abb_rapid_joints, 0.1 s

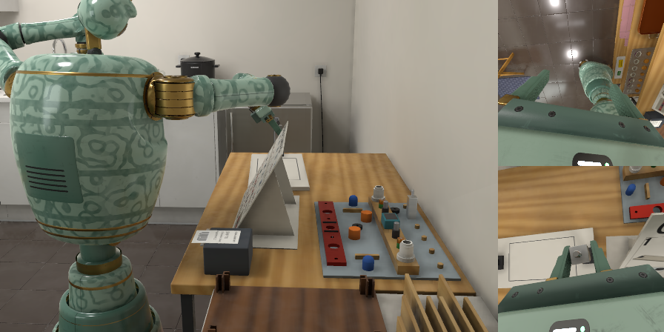R joints 94 38 -92 84 96 -122 -30, 605 -332 208, 26 -52 -81, -89 -45 0, 34. L joints 145 60 -116 115 157 -118 91, 394 295 369, 0 0 -100, 0 -100 0, 110. Torso joints 330. Base. Camera -1058 -908 609, 88 37 -28, 38 -92 -2
T_ROB_R: MoveAbsJ [94.5,37.8,-91.5,83.7,96.4,-121.9,-30.1], vmax, fine, tool0;
T_ROB_R: g_MoveTo 34.3;
T_ROB_L: MoveAbsJ [145.4,60.4,-115.9,114.9,157.4,-118.3,90.7], vmax, fine, tool0;
T_ROB_L: g_MoveTo 110.0;
Set_torso [329.7];
Set_base [0.0,0.0,0.0];

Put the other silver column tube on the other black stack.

T_ROB_R: MoveAbsJ [96.5,37.9,-91.2,83.9,98.9,-124.1,-29.7], vmax, fine, tool0;
Set_base [-0.1,-0.1,0.0];
